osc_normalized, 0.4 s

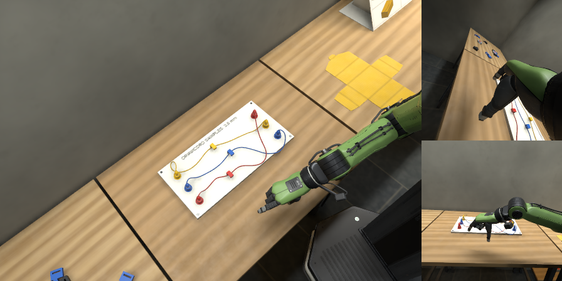R 420 -240 111, 27 -8 -96, 96 -7 28, 63, tips 15 -6 125, 15 99 125, 6 44 74, -10 40 66. Base. Camera 684 17 1104, -16 -48 -86, -91 41 -6

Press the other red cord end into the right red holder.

[0.000, 0.007, 0.002, 0.012, -0.009, 0.000, -0.30, 0.000, 0.000, 0.000, 0.000, 0.000, 0.000, 0.000, 0.000, 0.000, 0.000, 0.000, 0.000, 0.000, 0.000, 0.000]
